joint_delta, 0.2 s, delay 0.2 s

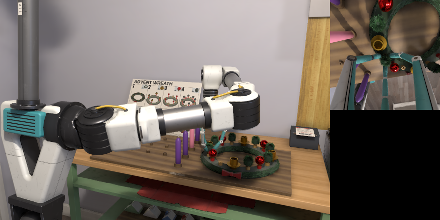R joints 115 66 -98 88 -84 100 -28, 543 -387 924, -6 -2 -100, -64 -76 6, 33, tips 0 -21 198, 19 12 199, -22 14 199. Torso joints 239. Base. Camera -540 -656 1371, 89 38 -25, 39 -92 -1

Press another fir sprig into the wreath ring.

R497499501498498499499485t500515496i474489490m526487490 B500500500
